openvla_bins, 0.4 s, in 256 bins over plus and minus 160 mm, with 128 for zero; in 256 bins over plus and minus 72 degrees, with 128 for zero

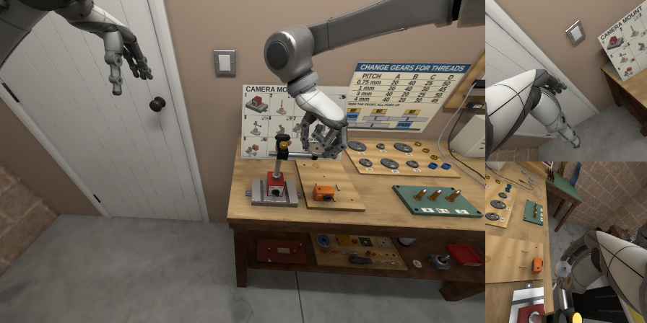R 189 -36 460, 0 76 65, 83 36 -43, 35, tips 14 25 134, 26 76 135, 7 76 135, -11 46 60. L -262 -195 437, 0 77 64, -5 64 -77, 104, tips 9 10 133, 25 -112 135, 7 -113 135, -11 -113 131. Base. Camera 485, 0 -77 -64

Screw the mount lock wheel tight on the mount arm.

129 128 128 127 195 184 50 128 130 127 128 127 128 128 127 128 128 128 128 128 128 128 128 128 128 255 128 128 128 128 128 128 128 128 128 128 128 128 128 128 128
